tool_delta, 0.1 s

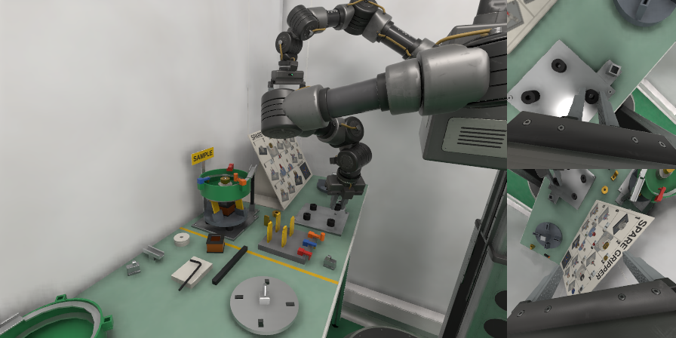R 123 80 991, 0 100 0, -94 0 -34, 110. L 293 396 794, -1 93 37, 100 0 3, 23. Base. Camera 442, 0 32 95, 100 -1 0

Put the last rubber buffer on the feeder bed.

R500500500500500500500 L498499504500500500477 B500500500
